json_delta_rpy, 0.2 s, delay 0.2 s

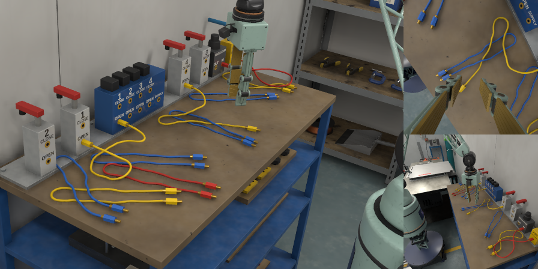R 638 -256 122, 1 0 -100, 78 -63 1, 50. Base. Camera -28 1145 823, 42 -77 -48, -85 -52 9

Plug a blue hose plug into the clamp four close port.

{"arm": {"position": {"x": -22.6, "y": 12.3, "z": -15.4}, "rotation": {"roll": 0.1, "pitch": 0.4, "yaw": -16.5}}}
